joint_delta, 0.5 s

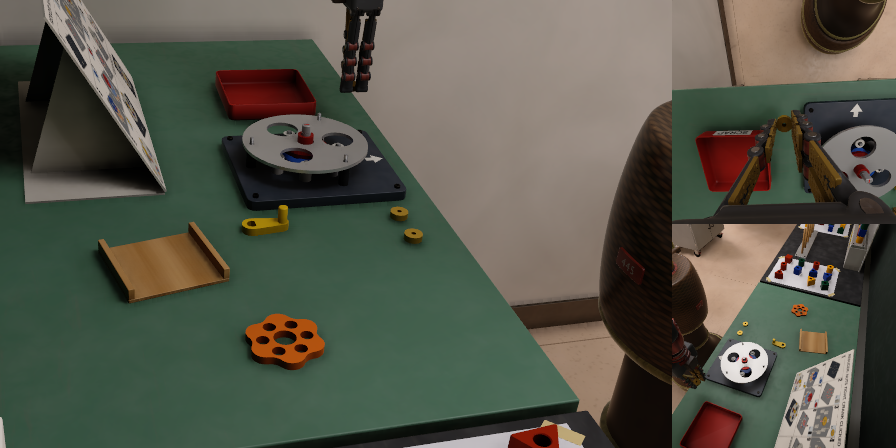R joints 44 26 30 79 0 45 -42, 484 -438 92, 0 0 -100, 4 100 0, 23. Torso joints 255. Camera 1029 952 693, -31 -80 -51, -95 31 9

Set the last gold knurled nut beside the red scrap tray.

R501546523485500444516490
